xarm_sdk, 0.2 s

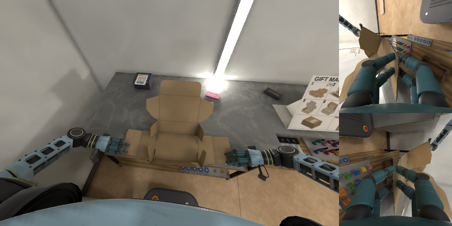R 333 -256 21, -1 89 -46, -1 46 89, 0, tips 19 -6 129, 19 7 130, -19 7 130, -19 -6 130. L 322 259 21, 5 -88 -47, -3 47 -88, 0, tips 18 7 129, 19 -6 130, -19 -7 130, -19 6 131. Base. Head 7 53. Camera 126 9 617, 60 7 -80, 12 -99 0
right.set_servo_cartesian([332.7, -256.2, 20.7, 117.7, 0.2, -179.5])
right.set_gripper_position(0)
right.move_thumb(18.9, -6.4, 129.5)
right.move_index(18.6, 6.9, 130.4)
right.move_middle(-18.6, 7.4, 130.5)
right.move_ring(-18.6, -5.6, 130.3)
left.set_servo_cartesian([322.0, 258.8, 20.9, -117.8, 0.1, -176.7])
left.set_gripper_position(0)
left.move_thumb(18.1, 6.8, 129.5)
left.move_index(18.6, -6.5, 130.3)
left.move_middle(-18.6, -7.2, 130.5)
left.move_ring(-18.6, 5.8, 130.8)
base.move(0.0, 0.0, 0.0)
head.move(6.9, 52.7)

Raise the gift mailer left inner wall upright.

right.set_servo_cartesian([332.9, -248.8, 51.9, 126.2, 0.3, -179.4])
right.move_thumb(18.9, 14.0, 116.9)
right.move_index(18.6, -21.0, 113.6)
right.move_middle(-18.6, -21.4, 113.0)
right.move_ring(-18.6, 28.1, 103.4)
left.set_servo_cartesian([321.7, 251.3, 51.2, -125.8, 0.5, -177.0])
left.move_thumb(18.1, -12.1, 117.9)
left.move_index(18.6, 24.0, 109.6)
left.move_middle(-18.6, 24.8, 108.4)
left.move_ring(-18.6, -25.5, 108.2)
base.move(0.0, 0.1, 0.0)
head.move(7.0, 52.7)
